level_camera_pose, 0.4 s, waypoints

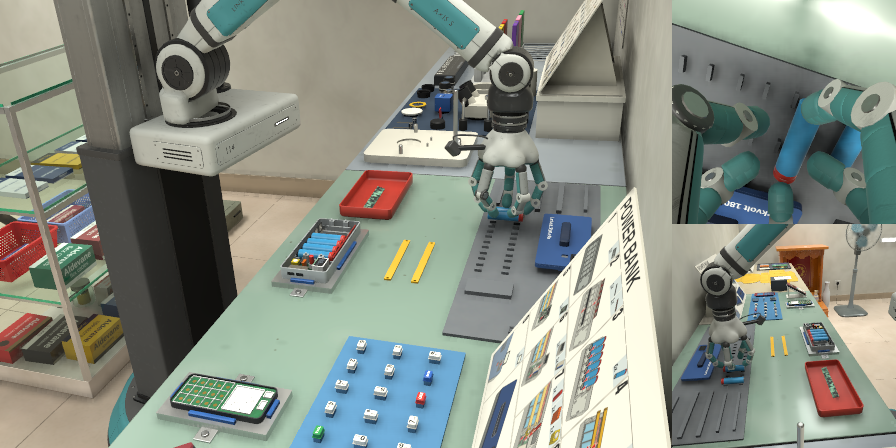R 275 535 1126, -2 100 -5, 82 4 57, 43, tips 0 -28 144, 32 -14 146, 14 19 142, -24 28 146, -23 -8 142. Base. Camera 1343, -3 44 90, 100 7 0
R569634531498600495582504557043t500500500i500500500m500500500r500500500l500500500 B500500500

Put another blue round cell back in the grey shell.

R565629532497600494582505557027t500501500i487507494r510489495l501501499
